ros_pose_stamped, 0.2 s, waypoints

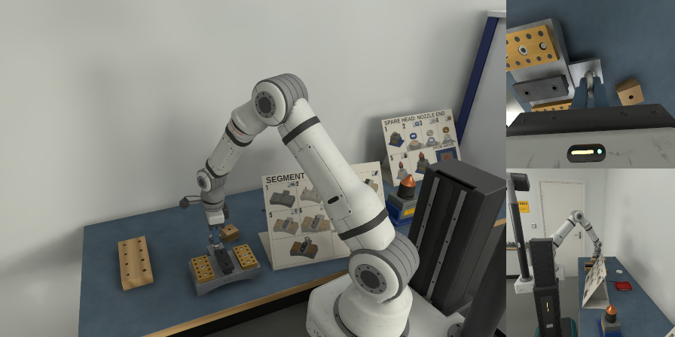R 240 -489 80, 0 0 -100, -22 -98 0, 9. Base. Camera 543 343 806, -41 -78 -47, -88 47 0
pose: {position: {x: 0.2402, y: -0.4886, z: 0.0801}, orientation: {x: 0.994, y: -0.111, z: 0.002, w: 0.001}}
gripper: {position: 0.0094}
base: {forward: 0.0000, left: 0.0000, turn_left: 0.000}

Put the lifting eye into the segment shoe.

pose: {position: {x: 0.2402, y: -0.4887, z: 0.0784}, orientation: {x: 0.994, y: -0.111, z: 0.002, w: 0.001}}
gripper: {position: 0.0004}
base: {forward: -0.0001, left: 0.0001, turn_left: 0.000}
